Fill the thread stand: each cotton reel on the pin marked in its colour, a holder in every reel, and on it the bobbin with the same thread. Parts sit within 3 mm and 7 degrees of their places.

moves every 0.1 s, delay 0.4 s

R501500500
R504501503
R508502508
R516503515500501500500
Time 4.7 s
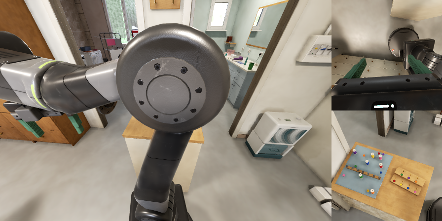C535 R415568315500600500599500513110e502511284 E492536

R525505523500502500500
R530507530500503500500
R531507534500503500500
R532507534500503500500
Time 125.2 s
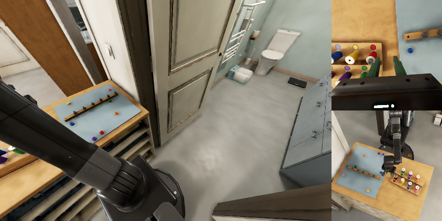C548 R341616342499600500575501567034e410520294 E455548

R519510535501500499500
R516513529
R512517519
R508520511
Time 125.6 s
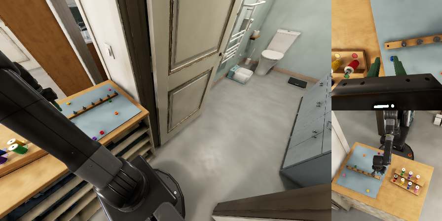C548 R350619359499600499575501567034e412521302 E455548

R504519505
R502517501
R502514499
R501509499
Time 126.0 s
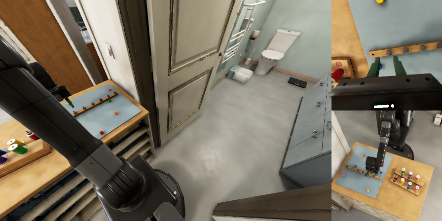C548 R355627368500600500575500567034e410524308 E455548

R501504500
hold
R501500499
hold
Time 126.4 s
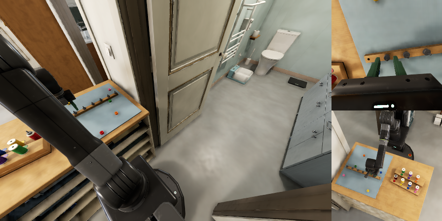C548 R356633368500600500575500567034e408526309 E455548

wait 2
R501503500
R501506500
R502507500
R502505499
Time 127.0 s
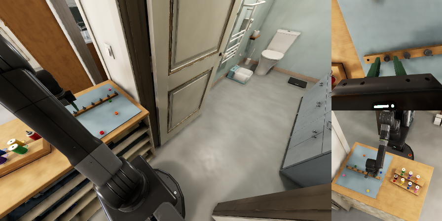C548 R356634368500600500575500567034e408526309 E455548

hold
hold
R500499500500500500466
hold
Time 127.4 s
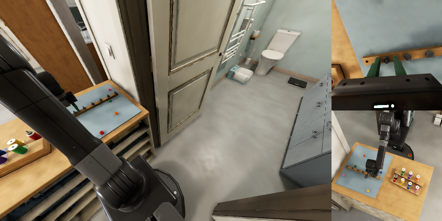C548 R356636368500600500575500567034e407527310 E455548

hold
hold
hold
hold
hold
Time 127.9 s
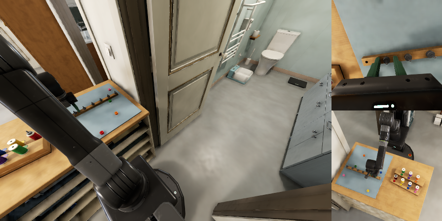C548 R356637369501600500575499567034e407527310 E455548

hold
R502498499
R502496499
R501493499
R501492499
R501490499
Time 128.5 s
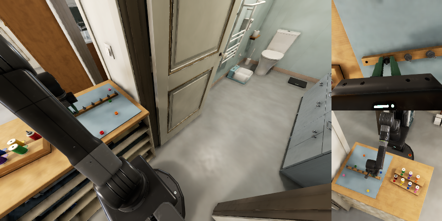C548 R356636368501600500575499567017e407527310 E455548

R500488500
R500484500
R500480500
R499470498
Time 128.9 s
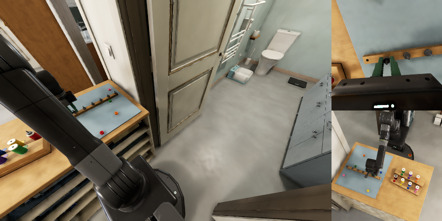C548 R357633368500600500575499567017e408526309 E455548

R497464494
R490464485
R482469475
R476479467
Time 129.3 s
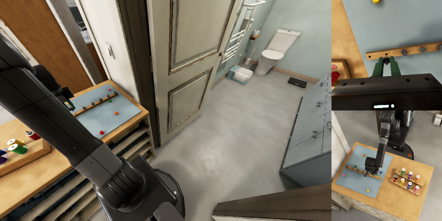C548 R356622368500600500575500567017e411524307 E455548

R473489462
R471496460
R471498459
R473499459
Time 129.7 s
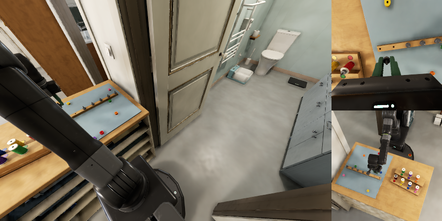C548 R349611359501600501575499567017e412520300 E455548

R474498460
R474499461
R474500462
R477500464
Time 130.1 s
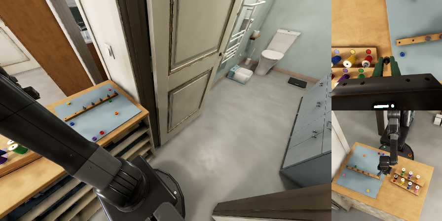C548 R336610341501600501575499567017e408521293 E455548

R480500467
R482502472
R485506477
R490511484
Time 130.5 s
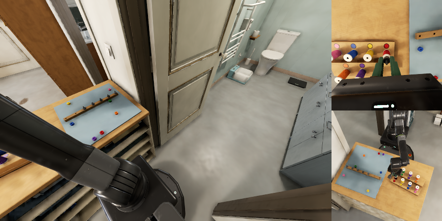C548 R325610325501600501575499567017e404522287 E455548

R494513491
R498512496
R501508499
R502503500
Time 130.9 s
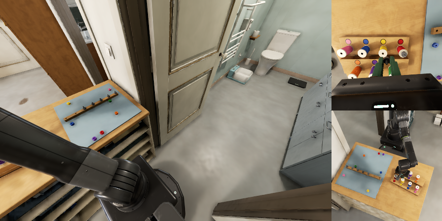C548 R318613315501600500575499567017e399525283 E455548

hold
hold
R501501501
R501503501
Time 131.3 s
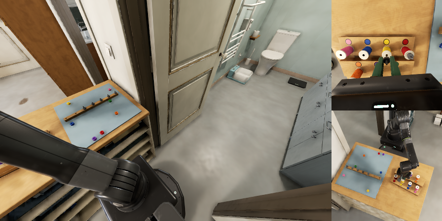C548 R317617314501600500575499567017e397526283 E455548

R501503501
R502502501
R501502500
R501502500
R501502500
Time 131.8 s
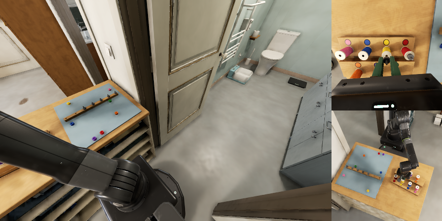C548 R317618314501600500575499567017e397526283 E455548

R501502500
R501502500
R501503500
R502503500
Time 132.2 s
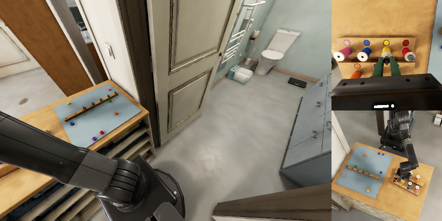C548 R317620315501600500575499567017e397526283 E455548

R502503500
R502503500
R502503500
R501502500
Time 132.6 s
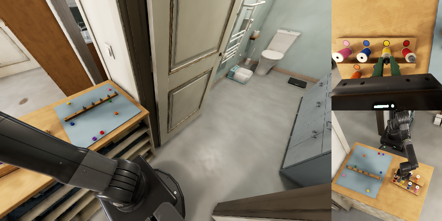C548 R317621315501600500575499567017e396527284 E455548

R501501500
hold
R501500500
hold
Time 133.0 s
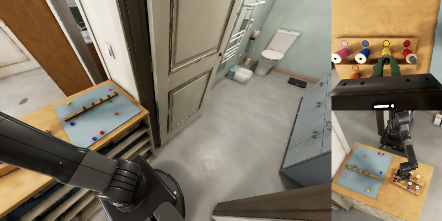C548 R317623314501600500575500567017e396527284 E455548

hold
R501500500500500501518
hold
hold
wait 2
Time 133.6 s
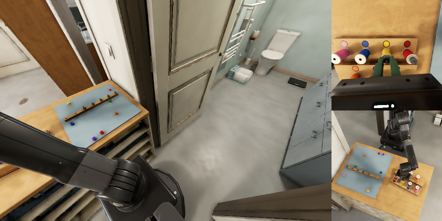C548 R317623315500600500575500567017e395527284 E455548

hold
hold
hold
hold
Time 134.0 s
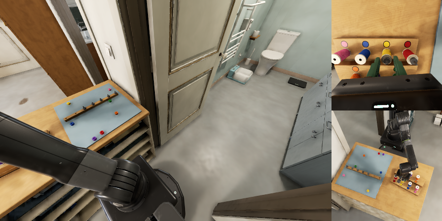C548 R317624314500600500575500567035e395527284 E455548

R501492501
R501485502
R503477503
R507474506
R516480516
R524491527
R528500533
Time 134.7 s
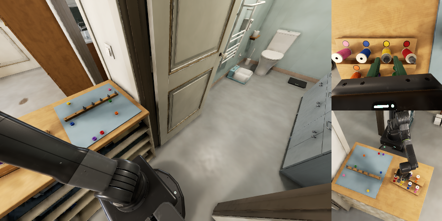C548 R317619315500600500575500567035e397526284 E455548

R530503535
R531505536
R531505537
R530504538
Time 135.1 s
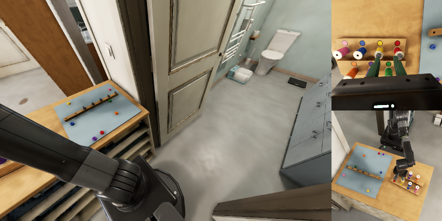C548 R324613323500600500575500567035e403522287 E455548

R529504538
R529505537
R530505536
R529504537
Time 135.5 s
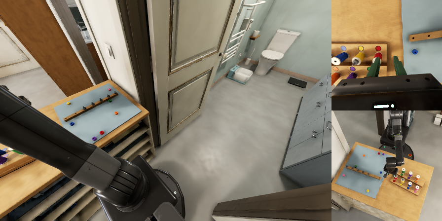C548 R337615339500600500575500567035e409521294 E455548

R529504538
R529504538
R530504536
R527507532
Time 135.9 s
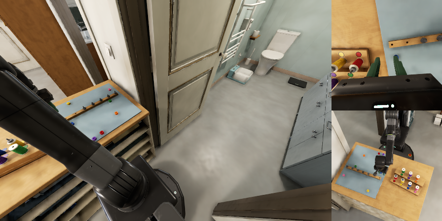C548 R349618355500600500575500567035e412521301 E455548

R522511527
R515517518
R509521510
R503521503
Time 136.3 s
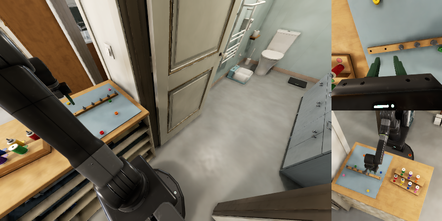C548 R361620371500600500575500567035e415522308 E455548

R501518499
R500514498
R500509500
R500504500
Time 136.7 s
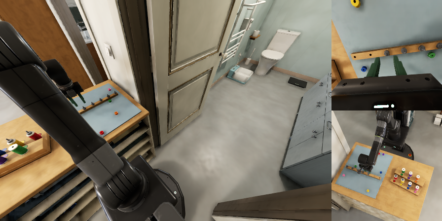C548 R367628378500600500575500567035e414525313 E455548

hold
hold
hold
hold
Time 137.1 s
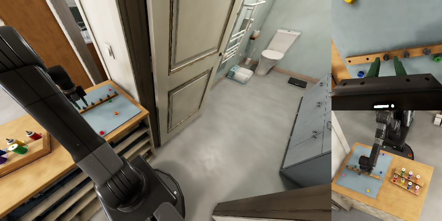C548 R367634378500600500575500567035e412526314 E455548

hold
R500499499
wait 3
R500503499
R500506499
R500506500
R500505500
hold
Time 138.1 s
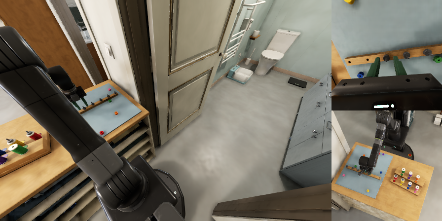C548 R366634378500600500575500567035e412526314 E455548

hold
R501499499500499500465
hold
R501499500500500500500
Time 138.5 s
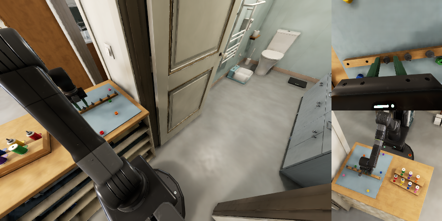C548 R366636378500600500575500567035e411527315 E455548

hold
hold
hold
R500499499
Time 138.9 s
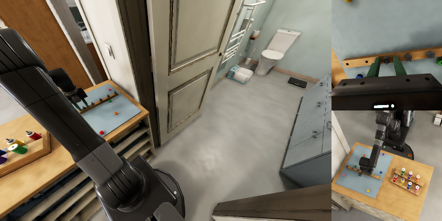C548 R366636378500600500574500567032e411527315 E455548

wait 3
R501498499
R500496499
R500494500
R500492500
R500491500
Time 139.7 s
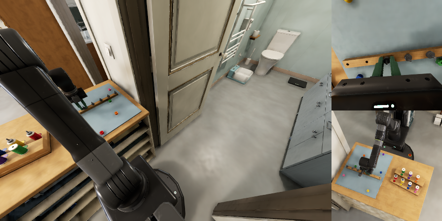C548 R366636378500600500574500567017e411527315 E455548

R500489500
R500484499
R500478498
R498470497
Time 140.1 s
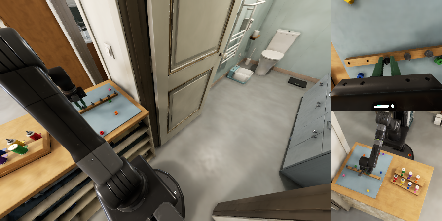C548 R366634379500600500574500567017e412526314 E455548

R496464495
R490464486
R484468476
R477478468
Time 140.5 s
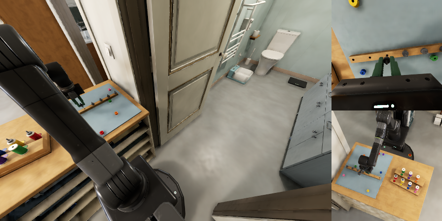C548 R365626378500600500574500567017e414524312 E455548

R473487463
R471494461
R472497462
R470499462
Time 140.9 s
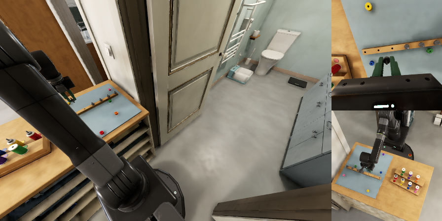C548 R360612371500600500574500567017e416520304 E455548

R468500462
R468501462
R469501462
R470500463
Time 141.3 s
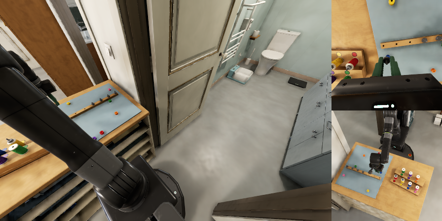C548 R347610355500600500574499567017e412520297 E455548

R469499464
R470499464
R470500464
R470499465
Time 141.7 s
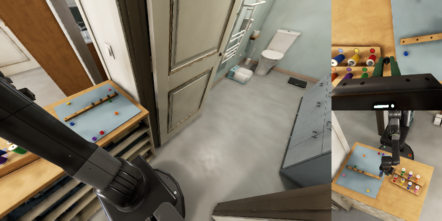C548 R333610339500600500574499567017e406522291 E455548

R470498465
R473499466
R476501468
R479503474
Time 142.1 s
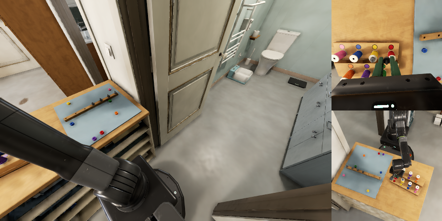C548 R319610323500600500574499567017e399525286 E455548

R483507480
R489512487
R494514493
R498511496
